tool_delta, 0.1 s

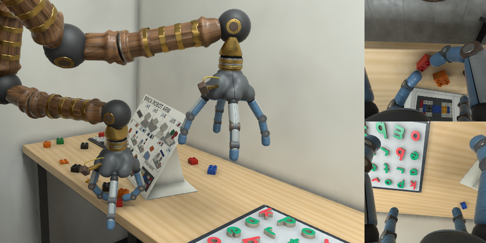R 124 272 891, 0 100 0, -9 0 100, 195, tips 0 -110 179, 109 0 179, 0 109 179, -109 0 179. L -173 520 1011, -1 99 13, -100 0 -4, 29, tips 0 25 163, 136 0 165, -1 -24 163, -137 0 164. Base. Camera 540, 1 25 97, 100 -5 0

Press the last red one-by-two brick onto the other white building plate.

R500500500t500500500 L499499496t500499500i507500495m500499500r494500496 B500500500
